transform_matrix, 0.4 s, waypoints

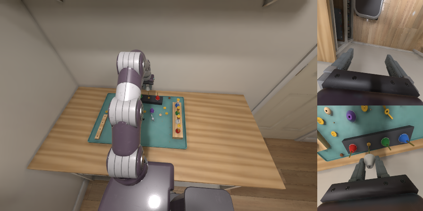R 67 -731 948, -2 -23 -97, 100 -8 0, 31. L 404 88 1075, 0 0 -100, 0 100 0, 94. Base. Head -86 52. Camera -54 -78 1590, 4 -61 -79, -100 -7 0
right matrix: 0.074 0.997 -0.019 0.067 0.969 -0.077 -0.234 -0.731 -0.234 -0.001 -0.972 0.948; gripper: 0.031
left matrix: -1.000 0.000 -0.001 0.404 0.000 1.000 0.001 0.088 0.001 0.001 -1.000 1.075; gripper: 0.094
base: 0.000 0.000 0.000
head: -1.499 0.909

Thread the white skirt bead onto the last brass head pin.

right matrix: 0.074 0.997 -0.018 0.069 0.968 -0.076 -0.240 -0.734 -0.241 0.001 -0.971 0.932; gripper: 0.028
left matrix: -1.000 0.000 -0.002 0.403 0.000 1.000 0.002 0.088 0.002 0.002 -1.000 1.075
head: -1.497 0.909
